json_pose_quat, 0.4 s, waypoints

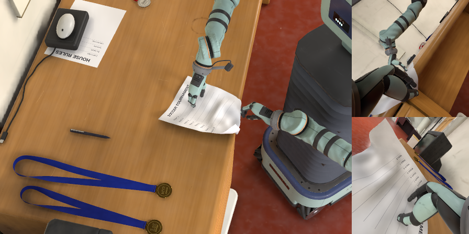R 497 -207 766, 1 1 -100, 91 42 1, 23, tips 13 13 105, 13 61 105, 5 36 61. L 377 -83 729, 32 -44 -84, -35 76 -54, 3, tips 12 -31 104, 18 -48 106, 3 -46 104. Camera 953 576 2253, -21 -45 -87, -85 52 -6
{"right": {"position": [0.497, -0.207, 0.766], "rotation": [0.002, 0.537, 0.844, 0.006], "gripper": 0.023, "thumb": [0.013, 0.013, 0.105], "index": [0.013, 0.061, 0.105], "middle": [0.005, 0.036, 0.061]}, "left": {"position": [0.377, -0.083, 0.729], "rotation": [0.110, -0.219, 0.933, -0.264], "gripper": 0.003, "thumb": [0.012, -0.031, 0.104], "index": [0.018, -0.048, 0.106], "middle": [0.003, -0.046, 0.104]}}

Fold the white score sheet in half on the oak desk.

{"right": {"position": [0.497, -0.207, 0.764], "rotation": [0.002, 0.537, 0.844, 0.007], "gripper": 0.019, "thumb": [0.013, 0.017, 0.104], "index": [0.013, 0.061, 0.106], "middle": [0.005, 0.036, 0.060]}, "left": {"position": [0.375, -0.079, 0.749], "rotation": [0.099, -0.225, 0.941, -0.230], "gripper": 0.004, "thumb": [0.013, -0.031, 0.104], "index": [0.018, -0.048, 0.105], "middle": [0.003, -0.048, 0.105]}}
